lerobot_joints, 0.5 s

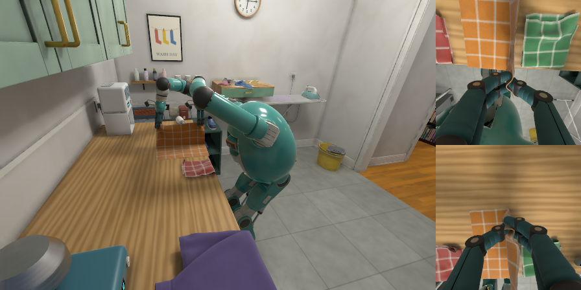R joints 130 63 -75 95 -80 95 -25, 553 -137 1026, 20 -1 -98, -5 -100 0, 0, tips 0 -4 145, 12 0 147, -12 5 146. L joints 147 25 -74 96 -60 90 11, 313 -126 1027, -1 1 -100, -4 -100 -1, 0, tips 0 6 146, 12 -3 147, -12 -3 147. Torso joints 374. Base. Camera 553 959 1433, -28 -85 -44, -95 30 3
{"right_j1.pos": 130.4, "right_j2.pos": 62.5, "right_j3.pos": -74.8, "right_j4.pos": 95.3, "right_j5.pos": -80.3, "right_j6.pos": 95.3, "right_j7.pos": -24.7, "right_grip.pos": 0, "right_thumb_x.pos": 0.0, "right_thumb_y.pos": -3.7, "right_thumb_z.pos": 145.3, "right_index_x.pos": 11.5, "right_index_y.pos": 0.3, "right_index_z.pos": 146.9, "right_middle_x.pos": -11.5, "right_middle_y.pos": 5.3, "right_middle_z.pos": 146.5, "left_j1.pos": 146.8, "left_j2.pos": 25.3, "left_j3.pos": -73.7, "left_j4.pos": 95.6, "left_j5.pos": -60.0, "left_j6.pos": 90.4, "left_j7.pos": 11.4, "left_grip.pos": 0, "left_thumb_x.pos": 0.0, "left_thumb_y.pos": 6.2, "left_thumb_z.pos": 145.8, "left_index_x.pos": 11.5, "left_index_y.pos": -2.8, "left_index_z.pos": 146.9, "left_middle_x.pos": -11.5, "left_middle_y.pos": -3.2, "left_middle_z.pos": 146.9, "t1.pos": 374.4, "forward.pos": 0.0, "left.pos": 0.0, "turn_left.pos": 0.0}

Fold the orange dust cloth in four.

{"right_j1.pos": 130.1, "right_j2.pos": 62.7, "right_j3.pos": -74.8, "right_j4.pos": 95.6, "right_j5.pos": -80.4, "right_j6.pos": 95.2, "right_j7.pos": -24.7, "right_grip.pos": 0, "right_thumb_x.pos": 0.0, "right_thumb_y.pos": 15.3, "right_thumb_z.pos": 134.4, "right_index_x.pos": 11.5, "right_index_y.pos": -14.1, "right_index_z.pos": 138.6, "right_middle_x.pos": -11.5, "right_middle_y.pos": -9.4, "right_middle_z.pos": 139.1, "left_j1.pos": 146.6, "left_j2.pos": 25.2, "left_j3.pos": -73.8, "left_j4.pos": 95.8, "left_j5.pos": -60.2, "left_j6.pos": 90.1, "left_j7.pos": 11.6, "left_grip.pos": 0, "left_thumb_x.pos": 0.0, "left_thumb_y.pos": -13.3, "left_thumb_z.pos": 135.3, "left_index_x.pos": 11.5, "left_index_y.pos": 12.3, "left_index_z.pos": 139.1, "left_middle_x.pos": -11.5, "left_middle_y.pos": 14.0, "left_middle_z.pos": 138.7, "t1.pos": 374.4, "forward.pos": 0.0, "left.pos": -0.1, "turn_left.pos": 0.0}
